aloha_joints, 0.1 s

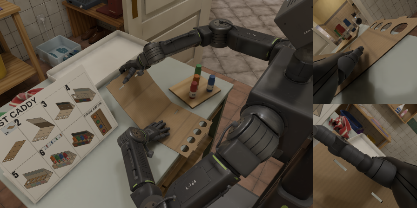R joints 86 10 -91 78 48 -71 72, 624 42 137, 7 1 -100, 100 6 7, 51, tips 103 6 29, 19 68 88, 4 71 93, -11 66 89, -33 100 74. L joints 25 51 -44 103 97 -62 -65, 405 153 -24, -3 -20 -98, 0 98 -20, 24, tips 46 -87 62, 26 -118 84, -3 -129 85, -17 -127 75, -34 -103 71. Torso joints 704. Base. Camera 49 641 838, 41 -56 -72, -80 -60 1
[0.429, 0.896, -0.764, 1.803, 1.692, -1.086, -1.137, 0.29, 0.046, -0.087, 0.062, 0.026, -0.118, 0.084, -0.003, -0.129, 0.085, -0.017, -0.127, 0.075, -0.034, -0.103, 0.071, 1.503, 0.181, -1.593, 1.360, 0.835, -1.236, 1.255, 0.63, 0.103, 0.006, 0.029, 0.019, 0.068, 0.088, 0.004, 0.071, 0.093, -0.011, 0.066, 0.089, -0.033, 0.100, 0.074, 0.704, 0.000, 0.000, 0.000]

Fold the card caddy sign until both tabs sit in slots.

[0.433, 0.893, -0.775, 1.800, 1.665, -1.082, -1.116, 0.11, 0.046, -0.087, 0.062, 0.023, -0.113, 0.089, 0.008, -0.124, 0.091, -0.017, -0.127, 0.074, -0.033, -0.104, 0.071, 1.605, 0.223, -1.654, 1.521, 0.887, -1.278, 1.352, 0.63, 0.103, 0.006, 0.029, 0.019, 0.068, 0.089, 0.004, 0.071, 0.093, -0.011, 0.066, 0.089, -0.034, 0.101, 0.073, 0.705, 0.000, 0.000, 0.000]
